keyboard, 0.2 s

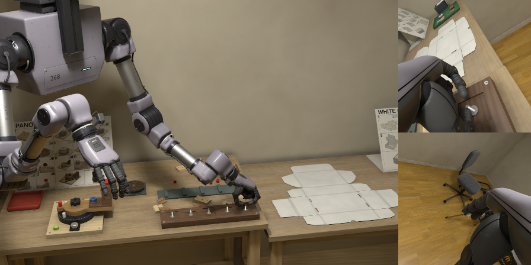R -254 637 1182, 0 100 0, 76 0 -65, 96, tips 15 -12 123, 26 105 124, 5 106 125, -16 106 122, -40 102 103. L 156 1000 1667, 0 100 0, -95 0 -31, 6, tips 15 -31 108, 22 -62 109, 5 -43 73, -11 -40 65, -27 -37 58. Base. Camera 1879, -1 38 92, 100 2 0

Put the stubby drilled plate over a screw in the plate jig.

L> a3 r3 w3 e2 z13 thumb 0 7 0 index 1 -7 0
